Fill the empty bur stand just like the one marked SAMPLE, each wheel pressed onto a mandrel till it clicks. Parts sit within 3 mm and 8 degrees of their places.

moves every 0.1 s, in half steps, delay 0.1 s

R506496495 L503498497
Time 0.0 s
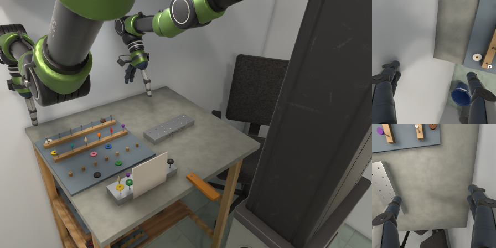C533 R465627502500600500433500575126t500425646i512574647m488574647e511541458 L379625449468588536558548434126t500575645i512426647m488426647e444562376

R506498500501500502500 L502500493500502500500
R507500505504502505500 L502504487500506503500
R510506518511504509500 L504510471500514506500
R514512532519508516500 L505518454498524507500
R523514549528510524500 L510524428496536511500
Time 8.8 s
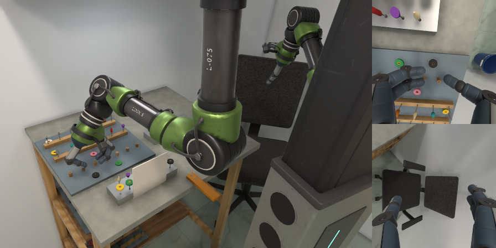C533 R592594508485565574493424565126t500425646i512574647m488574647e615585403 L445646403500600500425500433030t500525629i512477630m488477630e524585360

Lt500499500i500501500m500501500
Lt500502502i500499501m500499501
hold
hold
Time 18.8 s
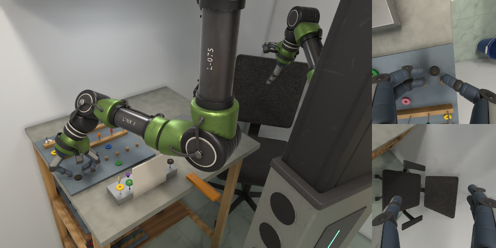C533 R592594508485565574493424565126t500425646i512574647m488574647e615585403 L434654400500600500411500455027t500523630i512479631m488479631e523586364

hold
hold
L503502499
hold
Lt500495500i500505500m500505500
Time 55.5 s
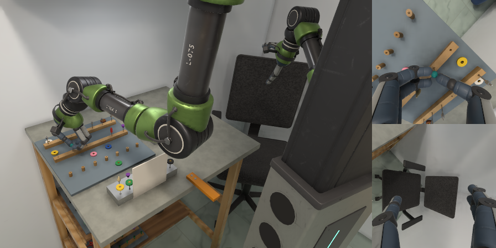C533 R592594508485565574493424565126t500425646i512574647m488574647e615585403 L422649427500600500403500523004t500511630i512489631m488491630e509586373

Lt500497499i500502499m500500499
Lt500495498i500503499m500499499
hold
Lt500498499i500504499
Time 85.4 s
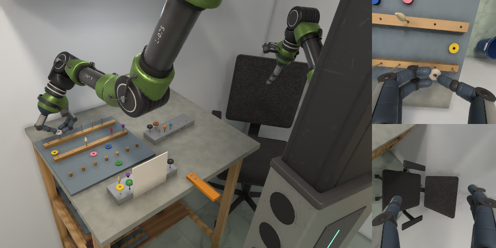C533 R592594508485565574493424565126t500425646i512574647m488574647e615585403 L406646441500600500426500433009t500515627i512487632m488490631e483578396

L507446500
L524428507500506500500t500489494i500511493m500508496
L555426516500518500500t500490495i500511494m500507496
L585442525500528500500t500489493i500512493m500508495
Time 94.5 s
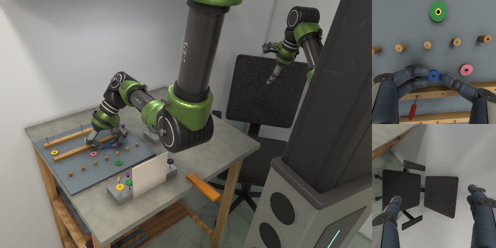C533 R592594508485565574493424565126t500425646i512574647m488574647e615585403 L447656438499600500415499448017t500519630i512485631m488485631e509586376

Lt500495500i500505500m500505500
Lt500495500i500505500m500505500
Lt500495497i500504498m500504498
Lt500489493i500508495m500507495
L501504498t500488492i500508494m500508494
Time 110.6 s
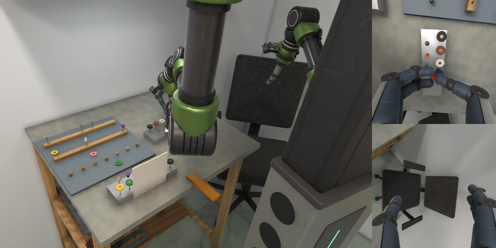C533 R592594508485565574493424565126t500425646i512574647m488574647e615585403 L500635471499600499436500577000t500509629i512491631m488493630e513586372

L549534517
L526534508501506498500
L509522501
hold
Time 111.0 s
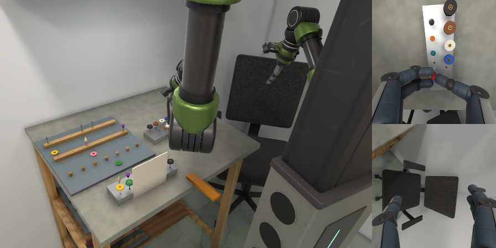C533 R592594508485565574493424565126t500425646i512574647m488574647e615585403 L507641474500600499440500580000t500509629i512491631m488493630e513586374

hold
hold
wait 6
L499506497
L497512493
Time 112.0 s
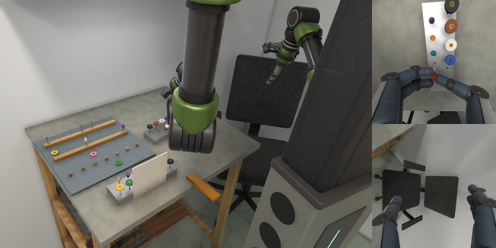C533 R592594508485565574493424565126t500425646i512574647m488574647e615585403 L507641474500600500440500580000t500509629i512491631m488493630e513586373

L497516493
L497516493
L498516496
L499514497
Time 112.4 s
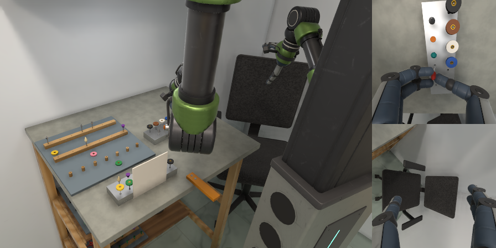C533 R592594508485565574493424565126t500425646i512574647m488574647e615585403 L506644473500600499440500580000t500509629i512491631m488493630e513586373

L499514497
L501512498
hold
Lt500499500i500504498
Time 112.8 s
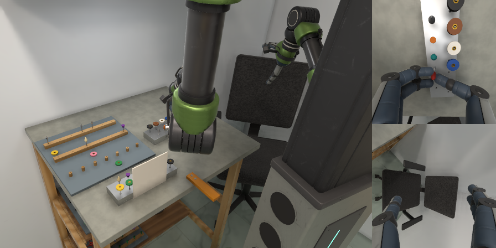C533 R592594508485565574493424565126t500425646i512574647m488574647e615585403 L506646473500600500440500580000t500509629i512491631m488493630e513586373

hold
hold
L498506499t500495498i500506497m500503499
L499512497t500494497m500504498
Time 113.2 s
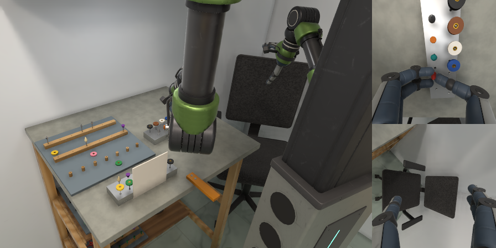C533 R592594508485565574493424565126t500425646i512574647m488574647e615585403 L506647473500600500440500580000t500509629i512491631m488493630e513586373

L499520497t500499499i500502499m500501499
L501520498t500502501i500499500m500497501
L499518497t500504501i500498500m500495501
Lt500505501i500496500m500494501
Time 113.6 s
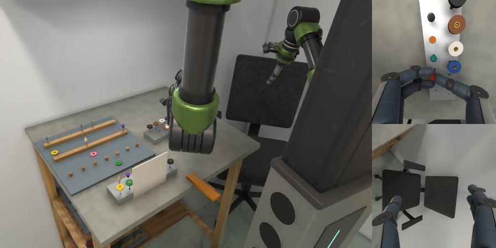C533 R593594508485565574493424565126t500425646i512574647m488574647e615585403 L506649473500600500440500580000t500509629i512491631m488494629e513586373

Lt500505500i500495500m500494500
Lt500508500i500492500m500491501
hold
L501498498
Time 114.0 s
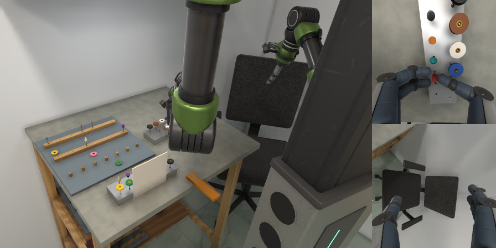C533 R592594508485565574493424565126t500425646i512574647m488574647e615585403 L506650473500600500440500580015t500517629i512484631m488485630e513586373

hold
L501494498m500499500
L501486498
L495470497
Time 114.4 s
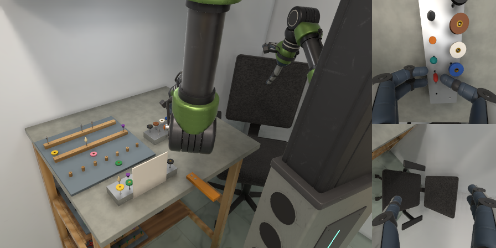C533 R592594508485565574493424565126t500425646i512574647m488574647e615585403 L506650473500600500440500580020t500519629i512482631m488482631e513586373

L487452494
L463446487500496500500
L432454479500490500500
L401468470500484500500
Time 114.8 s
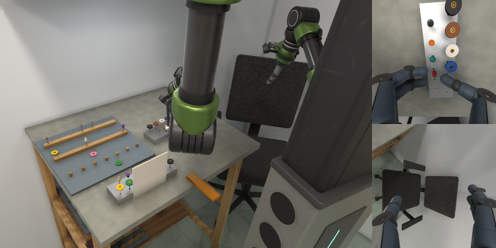C533 R593594508485565574493424565126t500425646i512574647m488574647e615585403 L503643472500600500439500579020t500519629i512481631m488482631e513587371

L381478464500482500500
L374484461500480500500
L372486460502480501500
L374488461501480503500
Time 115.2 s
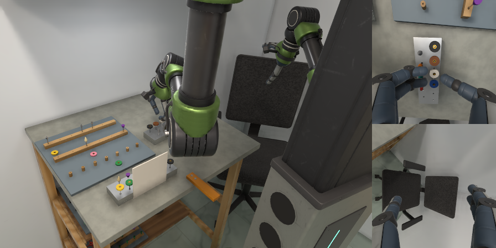C533 R592594508484565574493424565126t500425646i512574647m488574647e615585403 L485640467501600500432501573020t500519629i512481631m488482631e513587369

L375488462501480503500
L386492465501482503500
L401498470502484501500
L427508476499488502500
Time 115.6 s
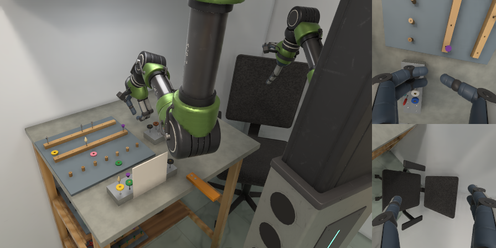C533 R592594508484565574493424565126t500425646i512574647m488574647e615585403 L465638461500600500424500565020t500519629i512481631m488482631e512587371

L457516485
L480518491
hold
L498504499502500501500
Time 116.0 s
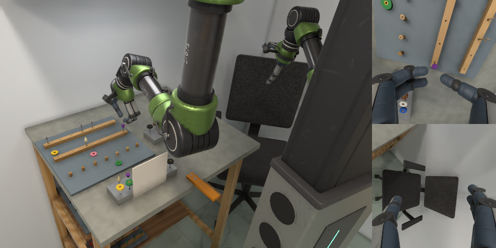C533 R592594508485565574493424565126t500425646i512574647m488574647e615585403 L457640459500600500422500562020t500519629i512481631m488482631e512586372

hold
L501500498
hold
L501502498
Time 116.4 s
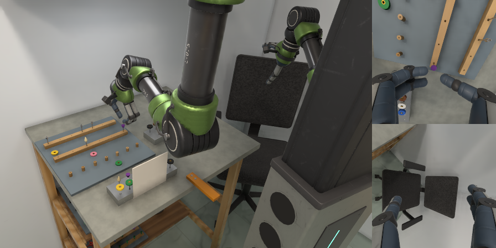C533 R592594508485565574493424565126t500425646i512574647m488574647e615585403 L457641459500600501422500562020t500519629i512481631m488482631e512587372

L501510498
L503520499
L503530499
L502536501
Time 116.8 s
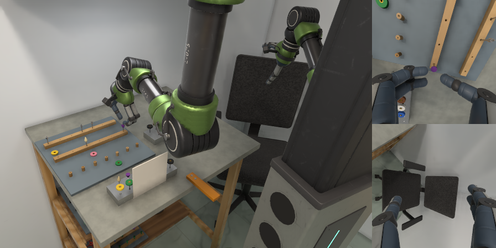C533 R592594508485565574493424565126t500425646i512574647m488574647e615585403 L458644459500600500422500562020t500519629i512481631m488482631e512587372

L502532501
L502524501500500500500
L501514498
hold
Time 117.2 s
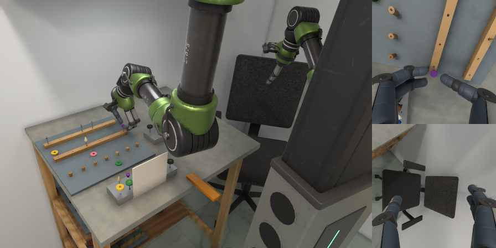C533 R592594508485565574493424565126t500425646i512574647m488574647e615585403 L458648460500600500422500562020t500519629i512481631m488482631e512586372

hold
hold
L501498498t500496500i500505500m500504500
Lt500495500m500505500
Lt500495500i500505500m500505500
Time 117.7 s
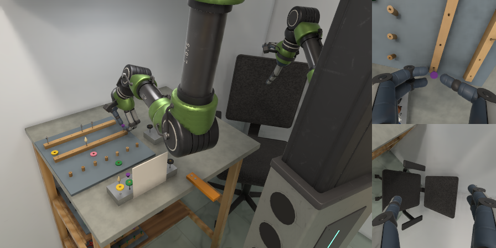C533 R592594508485565574493424565126t500425646i512574647m488574647e615585403 L458649459500600500422500562017t500517629i512484631m488484631e512586372

Lt500495500i500505500m500505500
Lt500495500i500505500m500505500
Lt500495500i500505500m500505500
Lt500501500i500500499m500505500
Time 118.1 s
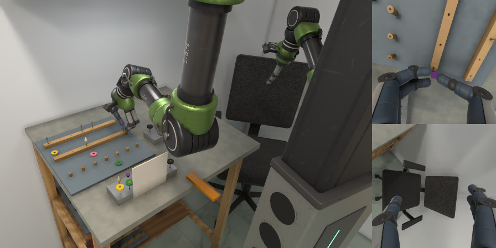C533 R592594508485565574493424565126t500425646i512574647m488574647e615585403 L458648460500600500422500562006t500512630i512488632m488490631e512586372

Lm500505500
Lt500497498i500503498m500500499
Lt500495498m500499499
Lm500499499
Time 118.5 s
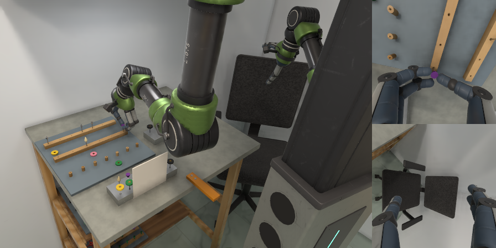C533 R592594508485565574493424565126t500425646i512574647m488574647e615585403 L458648460500600500422500562004t500512629i512488631m488493630e512586372

Lt500497499i500504499
hold
L501494498
L501482498
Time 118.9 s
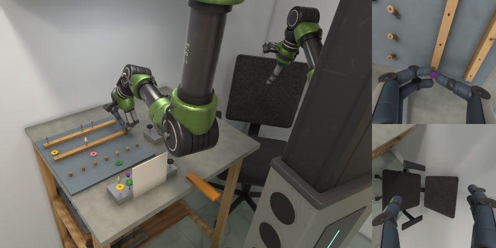C533 R592594508485565574493424565126t500425646i512574647m488574647e615585403 L458648459500600500422500562003t500511630i512488631m488493630e512586372

L507464500
L517440504
L546434515
L583446528
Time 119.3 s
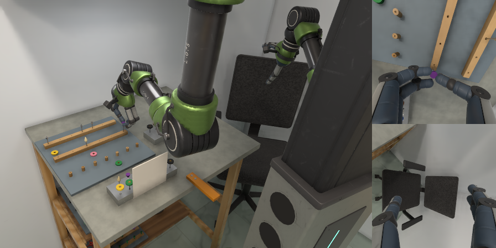C533 R592594508485565574493424565126t500425646i512574647m488574647e615585403 L459642460500600500422500562003t500511630i512488632m488493630e512586372

L614466540
L633480546
L641486549
L643488550
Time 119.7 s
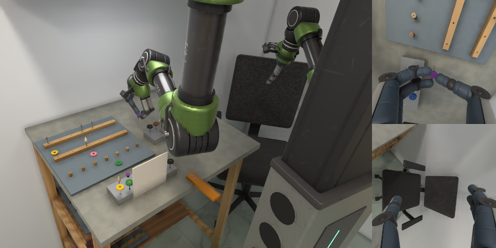C533 R592594508485565574493424565126t500425646i512574647m488574647e615585403 L476637466499600500422499562003t500511630i512488632m488493630e512586372

L641488549
L641488549
L627498544
L607514538
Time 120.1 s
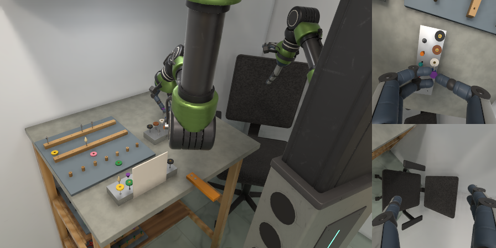C533 R592594508485565574493424565126t500425646i512574647m488574647e615585403 L499635475499600500422499562003t500511630i512488632m488493630e513586378

L577528526
L544534514
L521528505
L506518499
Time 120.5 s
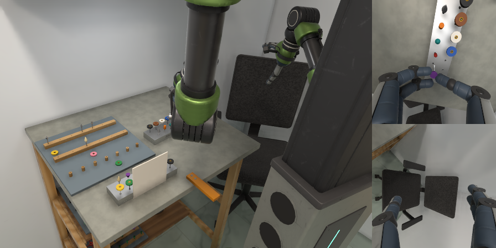C533 R593594508485565574493424565126t500425646i512574647m488574647e615585403 L511639479499600500422499562003t500511630i512488632m488493630e515586382

hold
hold
hold
hold
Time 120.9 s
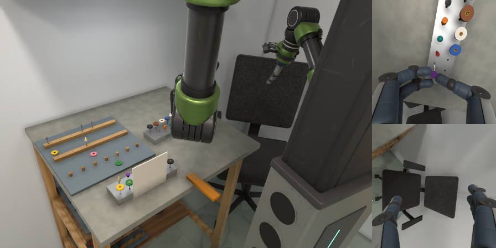C533 R593594508485565574493424565126t500425646i512574647m488574647e615585403 L511641479500600500422500562003t500511630i512488632m488493630e515586382

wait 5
L499508497
L499516497
L499522497
L500520500
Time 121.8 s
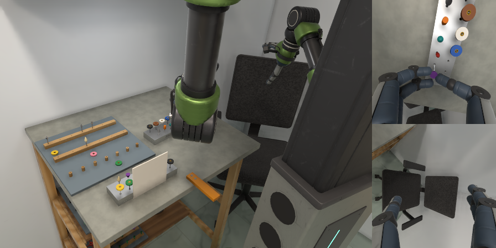C533 R593594508485565574493424565126t500425646i512574647m488574647e615585403 L511643479500600500422500562003t500511630i512488632m488493630e515586382

L500518500
L501516498
hold
hold
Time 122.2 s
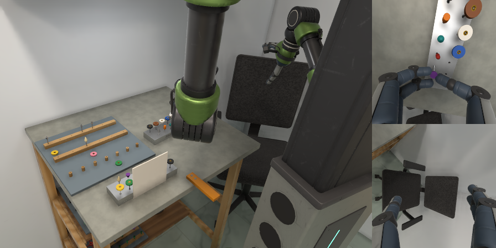C533 R592594508485565574493424565126t500425646i512574647m488574647e615585403 L511646479500600500422500562003t500511630i512488632m488493630e515586383

hold
hold
L499506497i500506497m500501500
L499514497t500496498m500502499
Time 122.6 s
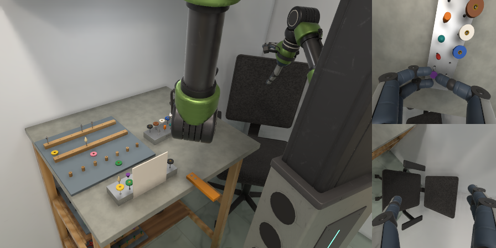C533 R593594508485565574493424565126t500425646i512574647m488574647e615585403 L512646479500600500422500562003t500511630i512488632m488493630e515586382

L499520497t500499499i500502499m500501500
L498520499t500501500i500499500m500498500
Lt500503500i500497500m500496500
L499508497t500504500i500496500m500495500
